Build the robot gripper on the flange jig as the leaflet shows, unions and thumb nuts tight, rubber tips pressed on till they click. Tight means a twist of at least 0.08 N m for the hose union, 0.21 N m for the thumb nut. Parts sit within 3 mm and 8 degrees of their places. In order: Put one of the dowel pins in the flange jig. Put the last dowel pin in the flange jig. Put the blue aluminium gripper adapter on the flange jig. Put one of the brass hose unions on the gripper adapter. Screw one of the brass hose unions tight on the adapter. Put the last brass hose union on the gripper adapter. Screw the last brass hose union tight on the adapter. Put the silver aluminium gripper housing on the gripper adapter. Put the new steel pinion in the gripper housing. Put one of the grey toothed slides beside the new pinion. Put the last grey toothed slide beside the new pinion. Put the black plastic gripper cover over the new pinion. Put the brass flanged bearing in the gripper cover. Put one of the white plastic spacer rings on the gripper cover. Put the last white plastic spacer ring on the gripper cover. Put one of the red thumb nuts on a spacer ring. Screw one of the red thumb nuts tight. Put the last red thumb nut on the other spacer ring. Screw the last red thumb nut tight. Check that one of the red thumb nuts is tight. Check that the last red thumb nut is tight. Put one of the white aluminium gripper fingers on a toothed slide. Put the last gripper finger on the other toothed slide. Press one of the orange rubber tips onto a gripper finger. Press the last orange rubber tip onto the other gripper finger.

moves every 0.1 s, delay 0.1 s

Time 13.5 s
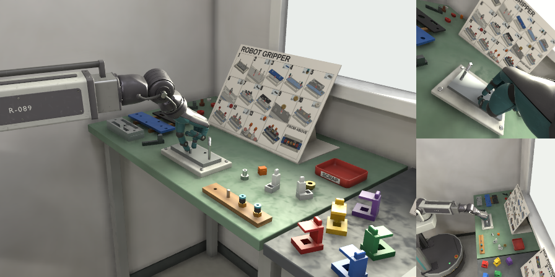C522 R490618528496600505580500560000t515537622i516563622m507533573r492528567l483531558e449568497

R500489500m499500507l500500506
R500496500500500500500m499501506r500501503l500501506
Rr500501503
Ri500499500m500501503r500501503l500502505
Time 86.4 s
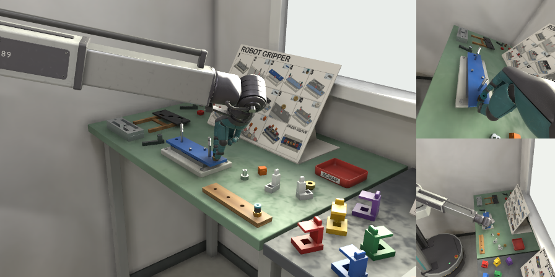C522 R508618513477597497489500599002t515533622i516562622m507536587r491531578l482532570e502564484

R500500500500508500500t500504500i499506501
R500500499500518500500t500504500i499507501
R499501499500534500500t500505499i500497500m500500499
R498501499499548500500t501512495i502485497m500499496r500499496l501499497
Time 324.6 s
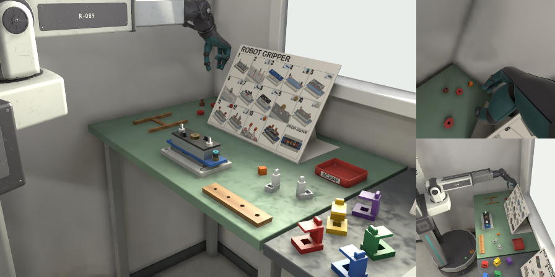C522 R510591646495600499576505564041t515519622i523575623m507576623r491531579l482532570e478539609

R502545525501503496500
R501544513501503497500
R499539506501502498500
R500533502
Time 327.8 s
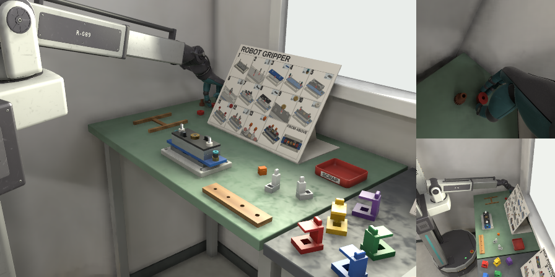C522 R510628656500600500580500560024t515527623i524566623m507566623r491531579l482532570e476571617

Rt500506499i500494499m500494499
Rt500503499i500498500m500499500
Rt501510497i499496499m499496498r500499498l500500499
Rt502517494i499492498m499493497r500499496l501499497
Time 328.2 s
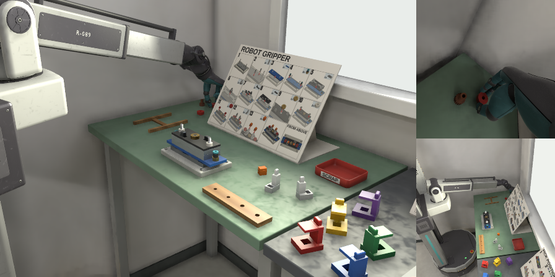C522 R510628656500600500580500560022t515528622i524564623m507565623r491531578l482532570e476571617

Rt502520493i499489498m499491496l502499496
Rr500499496l502500496
Rr500499496l502500496
Rr500499496l501499496
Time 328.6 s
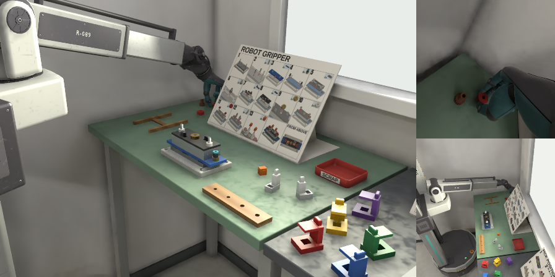C522 R510628656500600500580500560019t515529622i524563623m506564623r492530573l484531564e476571617

Rr500499496l501499496
Rr500499496l501499496
Rr500499496
R500497500r500499496l500500498
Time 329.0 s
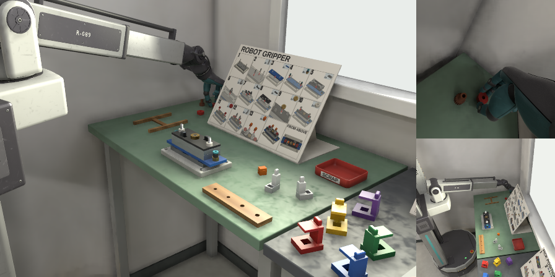C522 R510628656500600500580500560019t515529622i524563623m506563623r492528569l484530559e476571617

R501492500r500499496l500501499
R501488500
R501485500r500500497l500501499
R501488500
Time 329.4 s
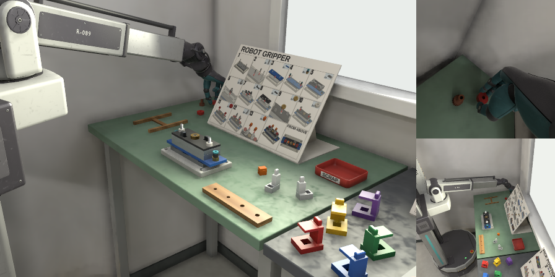C522 R511623656500600500580500560019t515529622i524563623m506563623r492528566l483531558e476567617

R501495500
R501499500i498490497m500492497r500501498
hold
hold
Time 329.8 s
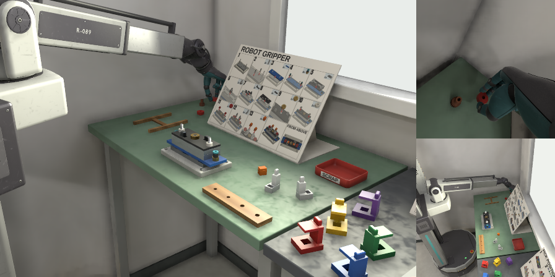C522 R511622656500600500580500560019t515529622i524564623m506564623r492529565l483531557e476566617

R495495492
R489491484
R486488481
R486488483
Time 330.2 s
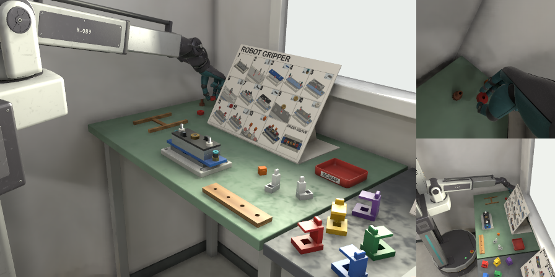C522 R507619651500600500580500560019t515529622i524564623m506564623r492529565l483531557e472563612

R491492490500500500500
hold
R501500500
hold
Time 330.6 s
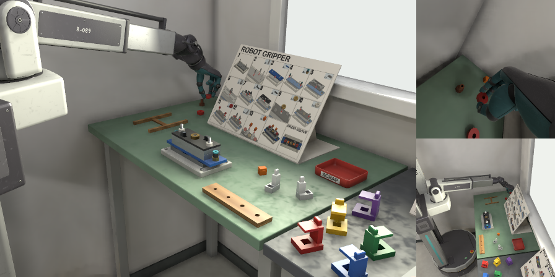C522 R504617648500600500580500560019t515529622i524564623m506564623r492529565l483531557e470561609

B499500500
B493498500
B481494500
B467491500
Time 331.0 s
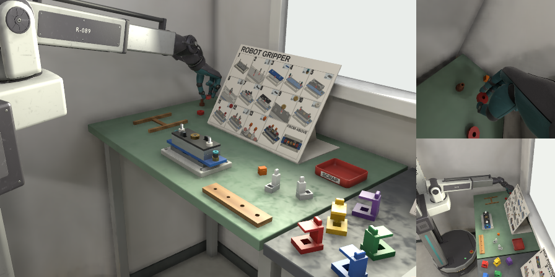C522 R503618645500600500580500560019t515529622i524564623m506564623r492529565l483531557e468561606

Rt503519493i497489497r500500498 B456488500
B449485500
B443483500
B441483500
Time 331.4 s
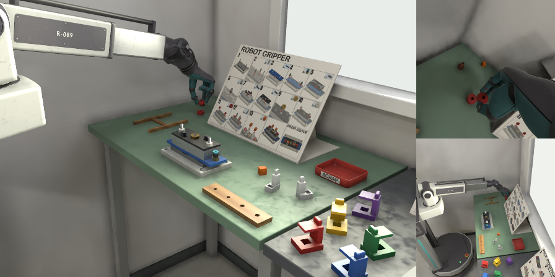C522 R495617624500600500580500560019t516529622i523564623m506563622r492529564l483531557e461561585

Rt502516495i499489498m500494498 B443484500
Rt501513496i499491498m500495498 B449486500
B458488500
Ri499491498 B471492500
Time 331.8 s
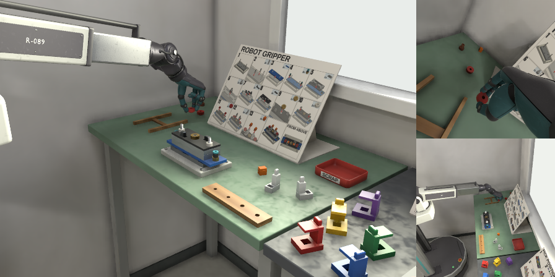C522 R487616602500600500580499560020t516529622i523564623m506563622r492529564l483531557e453561564

B484496500
hold
hold
hold
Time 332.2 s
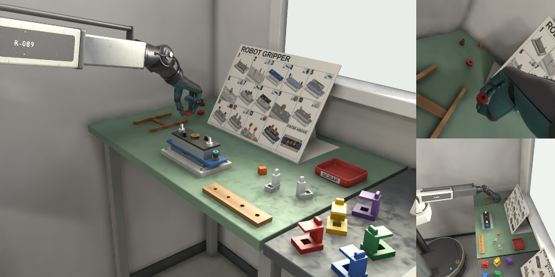C522 R486617599500600500580500560020t516528622i523564623m506563622r492529564l483531557e451561560

hold
R501491496500495500500
R501483493500489500500
R500481486501483500500
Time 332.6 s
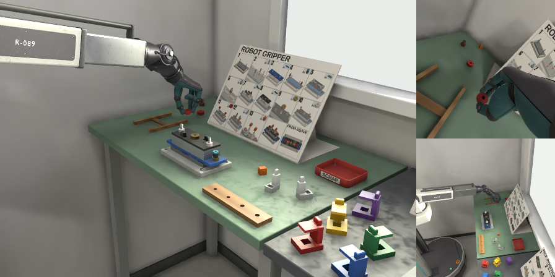C522 R486613597500600500575500566020t516528622i523564623m506563622r492529564l483531557e452558557

R499484480501478501500t500515495
R500486475501474501500t500517494i499490497
R500488474501472501500t501518494m500493498
R501490475501471501500t502519493i498489497
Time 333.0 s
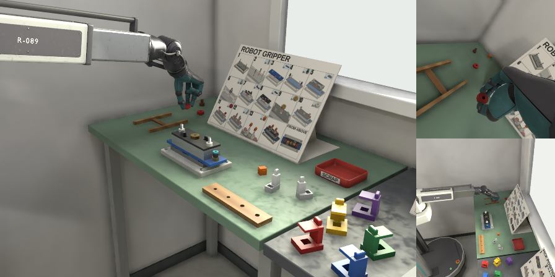C522 R485607588500600501547499588020t514529622i524564623m506564623r492529564l483531557e459553543

R501492476500471501500m500492497
R501494478500471501500
R500494479501471501500
R500494479501471501500
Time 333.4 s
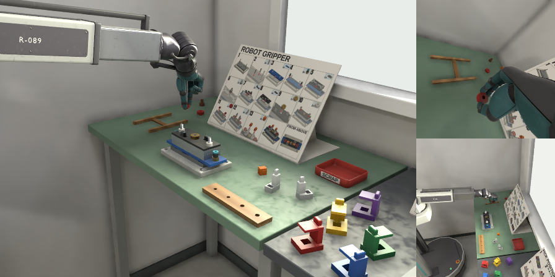C522 R485604578499600502506498600019t514529622i523564623m506564623r492529564l483531557e469550534

R500494478500471502500
R500494479499471502500
R500494479499471502500
R499494480500471502500
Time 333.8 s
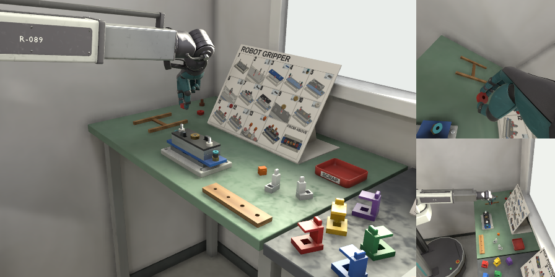C522 R485601569498600501464498593019t514529622i523564623m506564623r492529564l483531557e479548529

R500494479500471502500
R500494478499470501500
R500494477498470501500
R499495476498471502500
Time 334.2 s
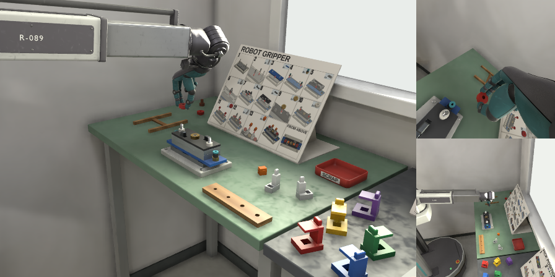C522 R484598560497600500429497570019t514529622i523564623m506564623r492529564l483531557e488546529

R499495476499472502500t503518494i499488497
R499497476499474501500
R499499476498477501500
R500504478498481501500
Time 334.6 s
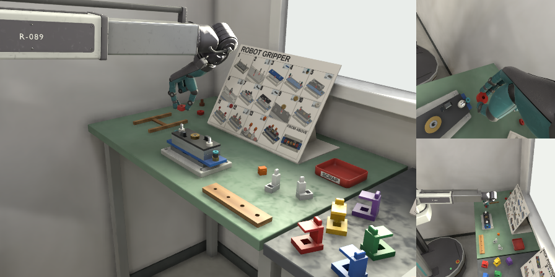C522 R483597548496600498407497535019t515529622i524564623m507563623r492529564l483531557e492545529

R501510482498484501500
R501515490499489501500
R501516497499495501500
R501511499499498500500t502515495i498489497m500494497
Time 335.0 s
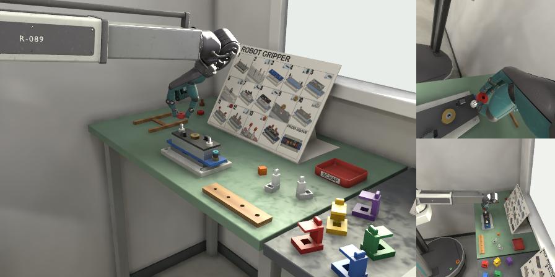C522 R483603544495600497403496523019t515529622i524564623m507563623r492529564l483531557e493550530

Rt502512496i498490498m500495498
R500500500
Rt502513496
Ri499491498
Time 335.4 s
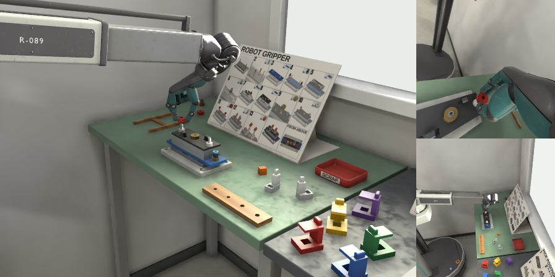C522 R483603544495600497403496522020t515528622i523563623m507563622r492529564l483531557e493551530

hold
R500501502
R499502503500501498500
R499503503
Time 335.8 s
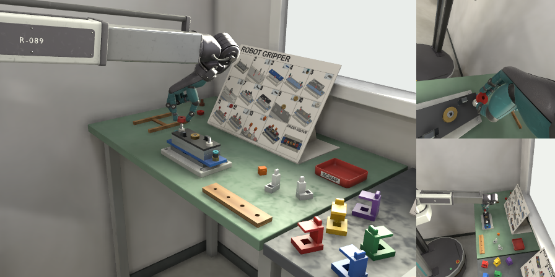C522 R483604545497600497403498523020t515528622i524563623m507563622r492529564l483531557e492551530

R499503501
R500503500
R501502500
R501502500
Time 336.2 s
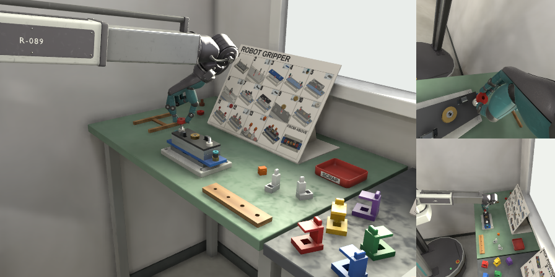C522 R483605545497600497403498523020t515528622i524563623m507563622r492529564l483531557e492551530

R501502500
R501502501
hold
hold
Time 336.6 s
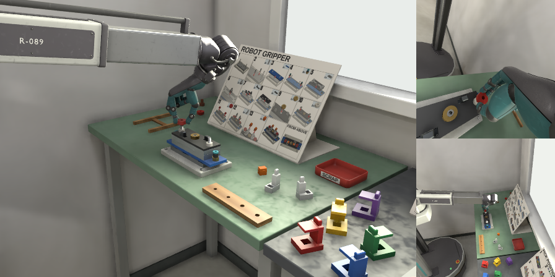C522 R483605545497600497403498523020t515528622i524563623m507563622r492529564l483531557e492552531

R500500500
Rt503514496i498492498m500497499
R500501500
R500503500
R500504500501500499500
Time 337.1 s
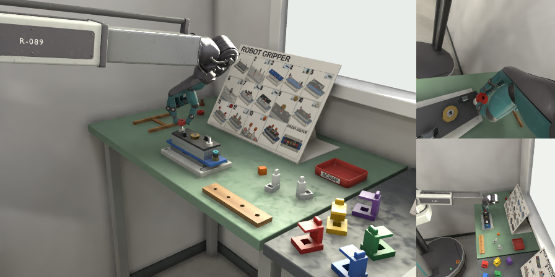C522 R483606545497600497403498523020t516528622i523563623m507563622r492529564l483531557e492553531

R500505500
R500504500500500500500
R501502500500501500500
R501500500500508500500t502516495m500496499
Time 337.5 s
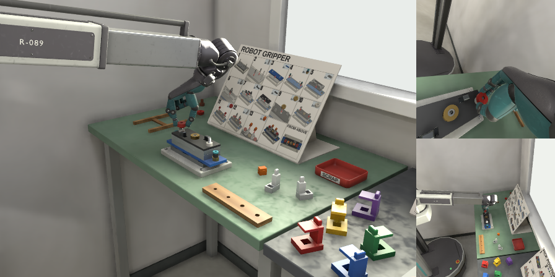C522 R483607545498600497403499524020t516528622i523563623m507563622r492529564l483531557e492554530

R501500500500518500500t502517495i499490498m500495499
R501501500500530500500t503518494m499494498
R501501500500543500500t503519494
R501500499500552500500i498489497m499493497
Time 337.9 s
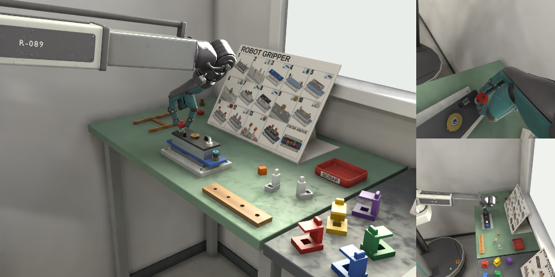C522 R483607545497600498428499570019t515529622i524563623m506563623r492529564l483531557e488553520

R501500499501555500500
R501501500501555500500i498488497
R500500499501554500500
R500500499500554499500
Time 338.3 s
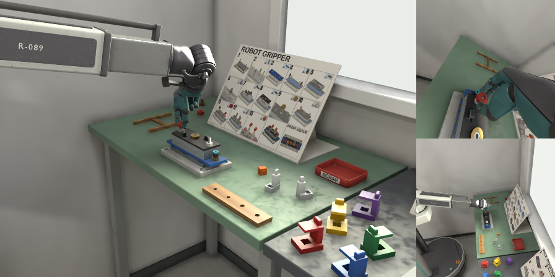C522 R483607545496600501501499600019t515529622i524564623m506563623r492529564l483531557e471553505

R500501499500555499500
R500501499500553499500
R500501499500549499500
R500501500500546499500
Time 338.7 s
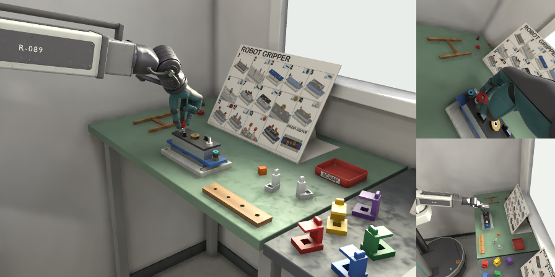C522 R483608545497600504569499572019t515530622i524564623m506563623r492529564l483531557e451552505

R500501500500545499500
R500501501499544499500
R500501501499546499500
R500501501499551499500
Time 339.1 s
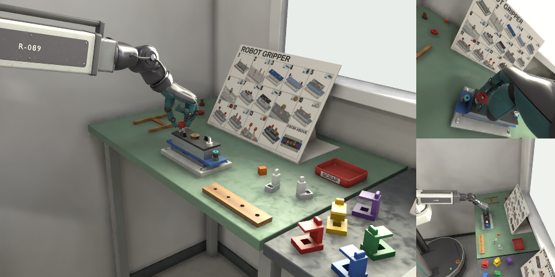C522 R483608545500600505599499512019t515530622i524564623m506563623r492529564l483531557e440552516

R500501501499554499500
R500501500499554500500
R500501500499555500500
R500501501498555500500
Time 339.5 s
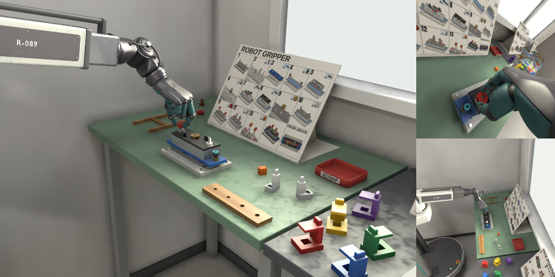C522 R483608545504600504583499445019t515529622i524564623m506563622r492529564l483531557e440553536

R501501501498555501500
R501501500499556501500
R501501500499555501500
R501501501499554502500i497487497m500495499
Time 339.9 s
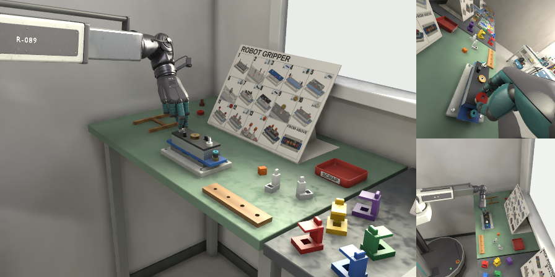C522 R483608545506600501517500401019t515529622i524563623m506562622r492529564l483531557e456553552

R501501501499540502500
R501501500499519502500
hold
hold
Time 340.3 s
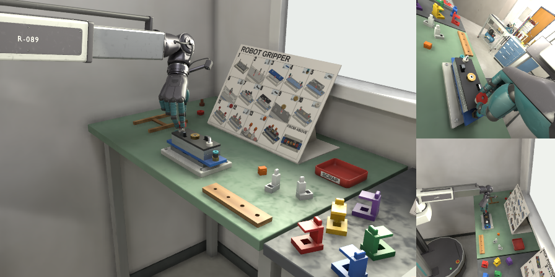C522 R483608545504600498481499402019t515529622i523563623m506562623r492529564l483531557e466554556

R501499500501500502500t503513496i499492498m500497498
R502496500502499503500t501504499i500498500m500499500r500500499
R502496500501496503500t500499500i500501500m500501500r500500501
R501497500500490501500r499500500
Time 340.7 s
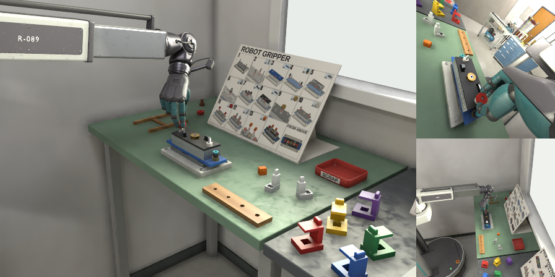C522 R483607545501600500483500401022t514527622i523564623m506564623r492529565l483531557e467553555

R501499500500472500500r500500499
R501500500500453500500t500499500i500501500m500501500r500500499
R500500500500443500500t500496500i500504500m500503500
R500500500500441499500t500494499i500508499m500508499r500500503l500500502
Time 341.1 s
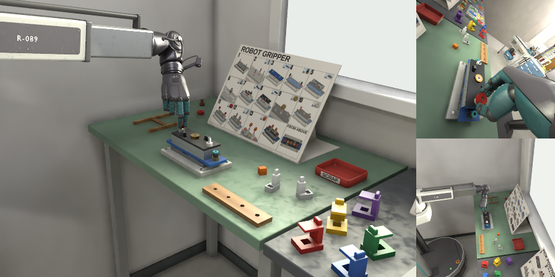C522 R483607545499600500550501414028t515524622i523568623m506566623r492529565l483531557e453552550

R500499500500441499500t500496500i500505500m500506500r500499505l500500509
R500499500500441499500t501500500r499502509l500500506
R500500500501442499500t500502500i501500500r499502507l500500506
R500501501501441499500r499501504l499502507
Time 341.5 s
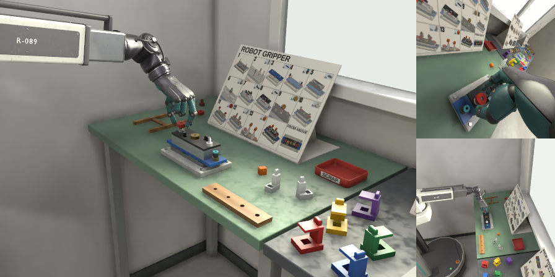C522 R483607545499600500598501482033t515523622i523571623m506572623r492530574l483531565e440551531

R501500500501444499500t500501500r500501503
R501500500501447500500r500501503
R500500500501450500500
R501500500502452499500
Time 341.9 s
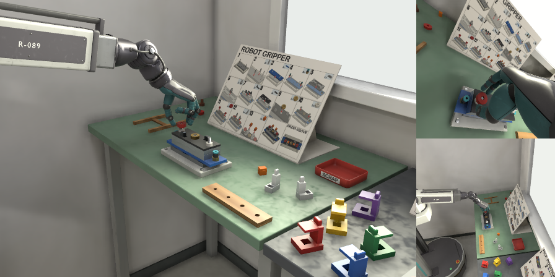C522 R483607545499600499588501548033t515524622i524571623m506572623r492531578l482532570e443551513

R501500499502452500500l501500501
R501500500501451500500
R501500501501447501500
R502500501501445501500l500500501
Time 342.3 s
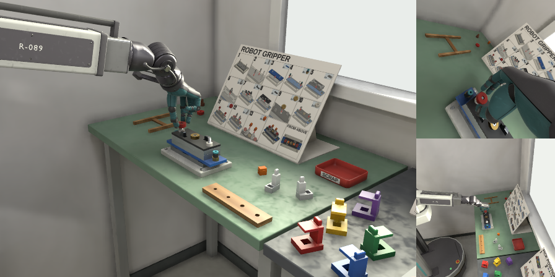C522 R483607545500600499533501594033t515524622i524571623m506572623r492531578l482532570e457551505

R502500501501442501500
R501500501501441501500
R501500501500442502500
R501501500500442502500
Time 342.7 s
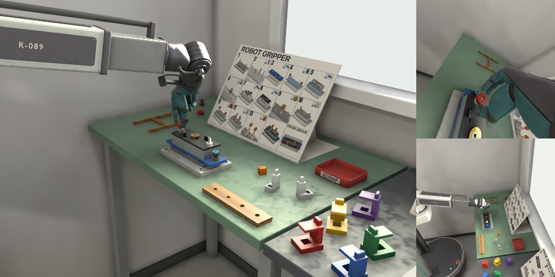C522 R483607545501600500441501581033t515524622i524571623m506572623r492531578l482532570e478552511

R501502500500441501500
R500502501499441501500
R500503501499446501500
R501502501499465501500
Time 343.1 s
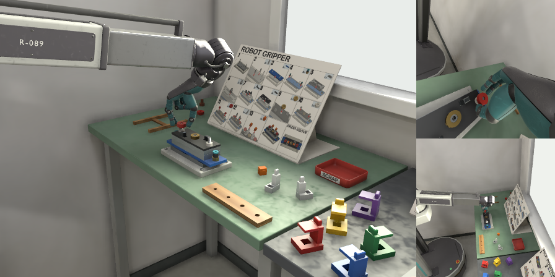C522 R483608545501600501402501521033t515524622i524571623m506572623r492531578l482532570e490553529

hold
hold
R500500501499500501500
hold
